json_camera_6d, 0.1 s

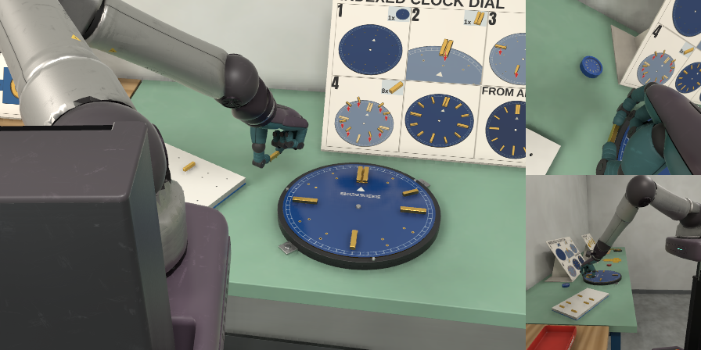R 20 -26 1347, 2 82 57, 62 -46 63, 13, tips 18 27 107, 18 65 108, 7 45 63, -10 42 56, -22 42 51. Base. Camera 812, -2 -82 -58
{"arm": {"position": [0.020, -0.026, 1.347], "rotation": [-0.782, -0.341, 0.521, 0.623, -0.460, 0.633], "gripper": 0.013, "thumb": [0.018, 0.027, 0.107], "index": [0.018, 0.065, 0.108], "middle": [0.007, 0.045, 0.063], "ring": [-0.010, 0.042, 0.056], "little": [-0.022, 0.042, 0.051]}, "base": [0.000, 0.000, 0.000]}

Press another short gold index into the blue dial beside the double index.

{"arm": {"position": [0.102, -0.023, 1.340], "rotation": [-0.777, -0.347, 0.525, 0.629, -0.463, 0.625], "gripper": 0.000, "thumb": [0.019, 0.042, 0.100], "index": [0.020, 0.051, 0.100], "middle": [0.007, 0.045, 0.062], "ring": [-0.010, 0.042, 0.056], "little": [-0.021, 0.041, 0.052]}, "base": [0.000, 0.000, 0.000]}
